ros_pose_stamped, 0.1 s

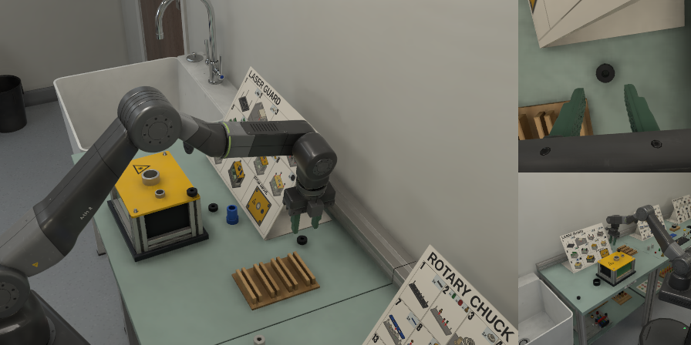R 697 -251 951, 8 16 -98, 90 -43 0, 41. Base. Camera -224 -1004 1923, 59 58 -57, 69 -72 -1
pose: {position: {x: 0.6969, y: -0.2508, z: 0.9512}, orientation: {x: -0.842, y: -0.532, z: -0.074, w: 0.047}}
gripper: {position: 0.0413}
base: {forward: 0.0000, left: 0.0000, turn_left: 0.000}

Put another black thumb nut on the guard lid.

pose: {position: {x: 0.6978, y: -0.2494, z: 0.9463}, orientation: {x: -0.842, y: -0.532, z: -0.074, w: 0.047}}
